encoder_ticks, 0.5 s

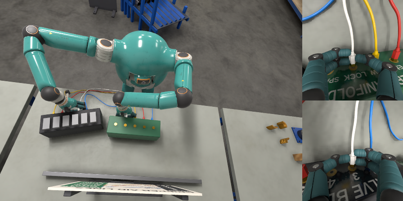R joints 123 109 -112 120 117 -67 -85, 370 -348 40, -6 31 -95, -32 89 31, 7, tips 0 -13 128, 12 10 130, -12 12 130. L joints 131 24 -95 99 107 -79 1, 376 -61 40, 3 17 -98, 10 98 17, 7, tips 0 13 128, 12 -11 129, -12 -12 130. Torso joints 418. Base. Camera 692 -39 924, -45 13 -88, -5 98 17
3446,3294,770,3413,3375,1288,1085,7,0,-13,128,12,10,130,-12,12,130,3543,2326,965,3179,3269,1154,2065,7,0,13,128,12,-11,129,-12,-12,130,418,0,0,2048

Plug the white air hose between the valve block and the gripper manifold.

3442,3268,775,3390,3384,1294,1084,0,0,3,117,12,-5,122,-12,-4,121,3535,2327,964,3154,3265,1147,2041,0,0,-2,117,12,2,121,-12,3,121,418,0,0,2048
